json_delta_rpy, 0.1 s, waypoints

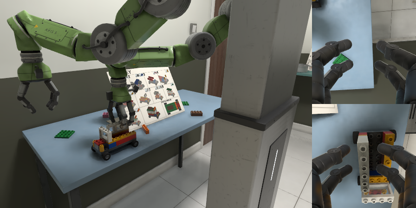R 349 124 94, 0 -2 -100, -100 1 0, 40, tips 18 -28 146, 18 28 146, -18 28 146, -18 -28 147. L 448 377 194, 0 0 -100, 11 99 0, 36, tips 18 26 146, 18 -26 147, -18 -25 147, -18 26 147. Base. Camera -284 539 413, 69 -66 -31, -69 -72 0

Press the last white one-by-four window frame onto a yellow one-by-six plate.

{"right": {"position": {"x": 7.2, "y": -6.9, "z": 50.0}, "rotation": {"roll": -0.1, "pitch": 0.2, "yaw": 0.4}, "grip": 0.29, "thumb": {"thumb_x": 0.0, "thumb_y": 2.0, "thumb_z": -0.5}, "index": {"index_x": 0.0, "index_y": -3.5, "index_z": -0.5}, "middle": {"middle_x": 0.0, "middle_y": -3.0, "middle_z": -0.5}, "ring": {"ring_x": 0.0, "ring_y": 3.0, "ring_z": -0.5}}, "left": {"position": {"x": 18.0, "y": -17.3, "z": 40.0}, "rotation": {"roll": 0.0, "pitch": 0.1, "yaw": 11.4}, "grip": 0.29, "thumb": {"thumb_x": 0.0, "thumb_y": 0.1, "thumb_z": 0.0}, "index": {"index_x": 0.0, "index_y": -1.0, "index_z": 0.0}, "middle": {"middle_x": 0.0, "middle_y": 0.6, "middle_z": -0.5}, "ring": {"ring_x": 0.0, "ring_y": -1.2, "ring_z": -0.3}}, "base": {"forward": -0.7, "left": 0.0, "turn_left": 0.0}}
